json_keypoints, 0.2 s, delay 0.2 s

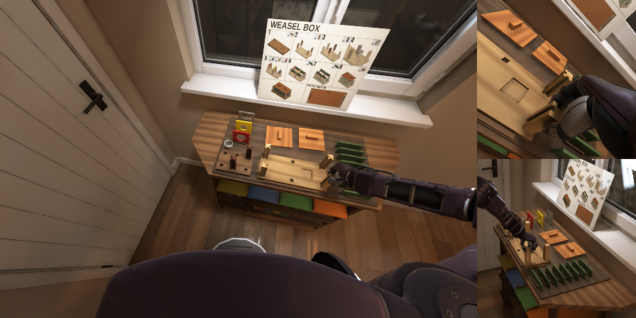R 421 -359 114, 0 1 -100, 98 -21 0, 20, tips 13 21 105, 20 53 106, 5 54 105, -8 34 50, -18 34 45. Base. Head 3 58. Camera 119 0 723, 52 3 -85, 5 -100 0
{"arm": {"points": [421.0, -360.6, 234.4, 401.5, -355.1, 114.4, 440.9, -363.7, 114.4], "thumb": [12.6, 21.0, 104.5], "index": [20.1, 53.3, 105.9], "middle": [5.1, 54.5, 105.4], "ring": [-8.1, 34.1, 49.9], "little": [-17.9, 34.2, 45.0]}, "base": [0.0, 0.0, 0.000], "head": [0.053, 1.020]}

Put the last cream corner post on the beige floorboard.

{"arm": {"points": [419.3, -360.8, 226.8, 401.8, -355.4, 106.7, 439.2, -363.5, 107.0], "thumb": [12.6, 21.4, 104.5], "index": [20.2, 53.3, 105.9], "ring": [-8.2, 34.3, 49.8], "little": [-17.6, 34.2, 44.8]}}
